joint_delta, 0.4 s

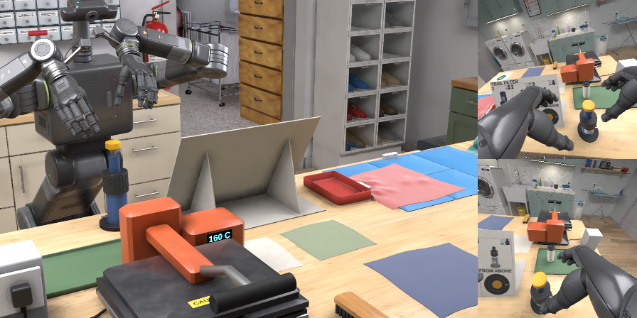R joints 93 55 -54 122 68 -95 97, 480 -197 1123, 24 44 -87, 88 -47 0, 94, tips 15 -7 124, 21 101 126, 4 101 125, -12 102 122, -28 101 104. L joints 110 14 -68 110 65 -101 110, 435 -66 1151, 16 -38 -91, -97 -22 -8, 85, tips 15 2 126, 21 -97 126, 4 -100 125, -12 -99 122, -28 -99 105. Torso joints 246. Base. Camera 1957 -902 1539, -74 59 -31, 62 78 0

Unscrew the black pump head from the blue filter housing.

R519451464529446404647499t500500500i500499500m500500500r500500500l500500500 L291579375710137563840502t500503498i500499499m500502500r500500500l500499500 T501 B500500500
